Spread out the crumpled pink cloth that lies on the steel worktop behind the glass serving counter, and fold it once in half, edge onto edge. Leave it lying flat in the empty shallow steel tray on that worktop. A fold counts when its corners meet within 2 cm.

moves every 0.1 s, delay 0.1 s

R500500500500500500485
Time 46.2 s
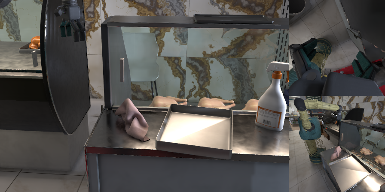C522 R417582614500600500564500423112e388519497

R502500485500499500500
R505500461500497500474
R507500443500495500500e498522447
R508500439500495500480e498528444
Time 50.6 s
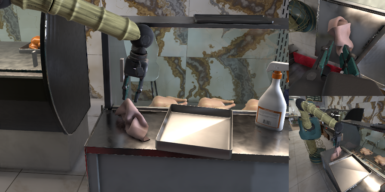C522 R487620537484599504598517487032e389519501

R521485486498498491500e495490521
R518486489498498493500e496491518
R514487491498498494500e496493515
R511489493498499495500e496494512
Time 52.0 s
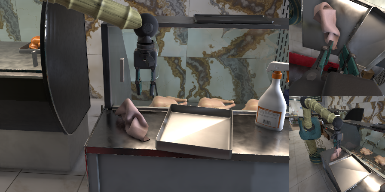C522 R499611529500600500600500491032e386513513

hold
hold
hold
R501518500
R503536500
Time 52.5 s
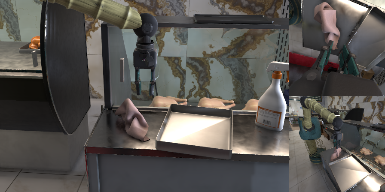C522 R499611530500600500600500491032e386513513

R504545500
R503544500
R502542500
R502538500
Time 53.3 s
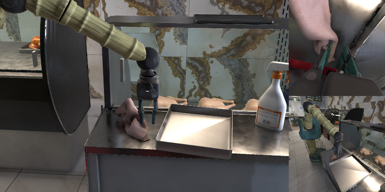C522 R501640529500600500600500491032e396524514

hold
hold
R500500500
R500500501
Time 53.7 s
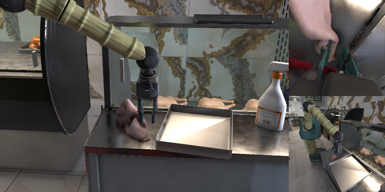C522 R501639529500600500600500491032e395524514

hold
hold
hold
hold
R496517500
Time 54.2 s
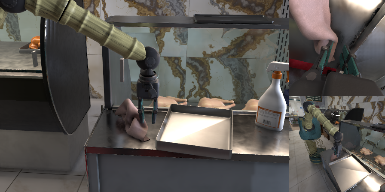C522 R501640529500600500600500491032e396524514

R494533500
R496532500
R499520500500500500489
R497512500
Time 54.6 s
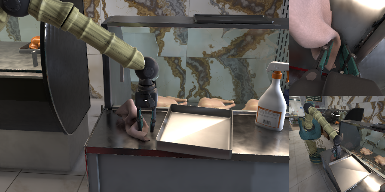C522 R500649529500600500600500491033e398528514

R497512500500500499483
R498511500
R498511499500500499494
R497511499500500500495
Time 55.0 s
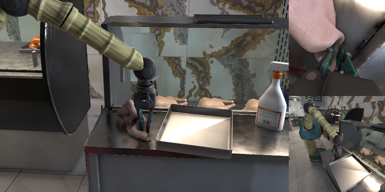C522 R498650530500600500600500491011e398527514

R497510499
R497510500
R496509500
R497509500500501500490
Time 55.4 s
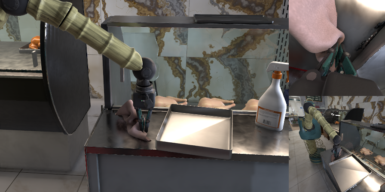C522 R497650530500600500600500491005e398527515

R498509499
R498509499500500500500
hold
hold
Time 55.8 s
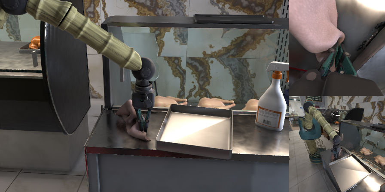C522 R497650530500600500600500491004e397526515

hold
R498494499
R496479499500501500500
R491466497500506500500
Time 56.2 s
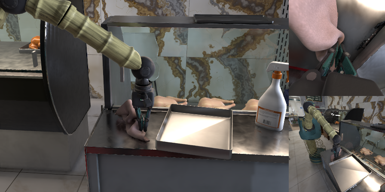C522 R497648530500600500600500491004e396525514

R484459493500513500500
R477458489500522500500
R472458486500530501500
R471458484500533501500
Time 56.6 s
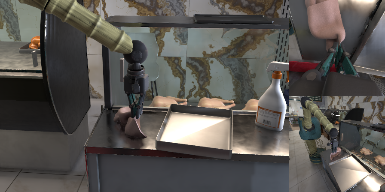C522 R489631526501600500594499466004e387514514

R470459483500533501500e465468519
R469458483500533501500
R469457484499533501500
R469458483499533501500
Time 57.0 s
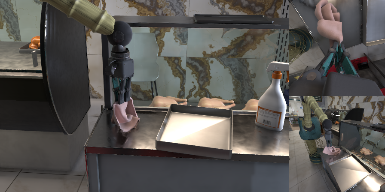C522 R476613518501600501567500426004e371500520

R470460483500533501500
R470463483500534501500
R469467483500534501500
R469470484500533501500e473488529
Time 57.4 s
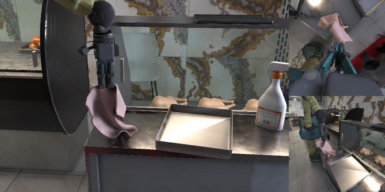C522 R463596511501600500523500403004e356490529

R469472484500533501500e479494543
R470472484500533501500e481497545
R470473484500533501500e483499539
R469473483500533501500e488504545
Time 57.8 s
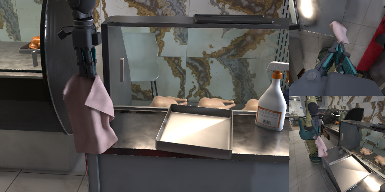C522 R450584503501600500474501404004e344486544

R469473483500533501500e491506543
R470473485500533501500e490505533
R472475485500531501500
R482484490500520501500
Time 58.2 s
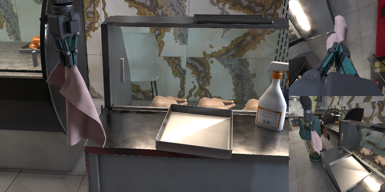C522 R436573496501600501431501427004e339487560

hold
hold
hold
hold
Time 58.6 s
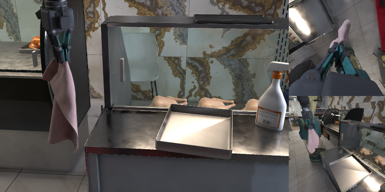C522 R434570494500600500423500436004e337488563

hold
hold
hold
hold
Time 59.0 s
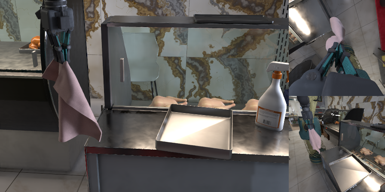C522 R433570494500600500423500436004e337488563

R499499500
hold
R497504498
R488523490
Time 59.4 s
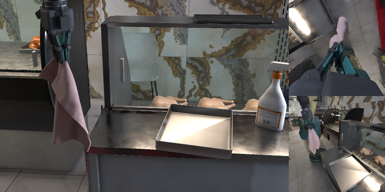C522 R433570494500600500423500436004e337488563

R481543484
R484554486
R491557493499501500500e517506497
R497559498e523509498
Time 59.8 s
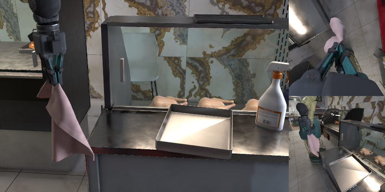C522 R427590488500600501423500436004e339487560

R499560500e526510494
R500560500e527510490
R500560500e529511488
R501559502e530512485
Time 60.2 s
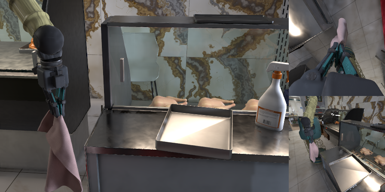C522 R427617488499600500423500436004e350492557

R503556504e531514485
R511545509e529516492
R520533516e525517501
R528521525e521518510
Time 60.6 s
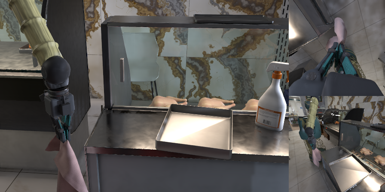C522 R430639491499600500423499436004e364498552

R533514530e518518516
R537510531e517518517
R540508530501499499500e517518514
R541504528502497499500e516516508
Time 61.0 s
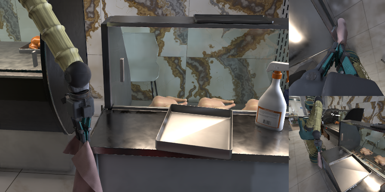C522 R445645503499600499423499436004e373506558

R542502526503495499500e515515502
R543500525503494499500e516515499
R544500525503494499500e517515499
R544500525503494499500e517516498
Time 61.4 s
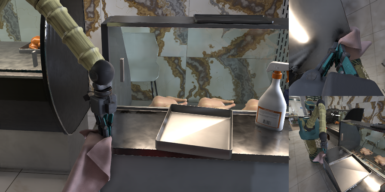C522 R464647515500600503428502430004e380514561

R541500525503494498500e516515496
R532499528504491497500e510509493
R521499533506486496500e504500488
R507499538509478494500e497488475
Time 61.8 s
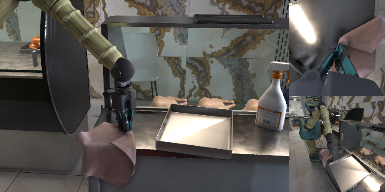C522 R480647526501600508438506422004e387521560

R497499541512472492500e493479462
R489499542514469491500e492479454
R487498543513470491500e494483453
R487499542511473493500e497490459
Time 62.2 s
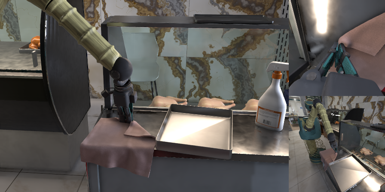C522 R479647544505596526476526407004e385514547

R488499539509479495500e500495470
R490501534506488497500e499498489
R492500527503495499510
R495499515501499500509
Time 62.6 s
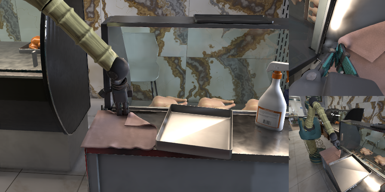C522 R474648560503593537502537407004e384511537

R498498504500500500518
R499498498
R499495494
R498483479498500500490
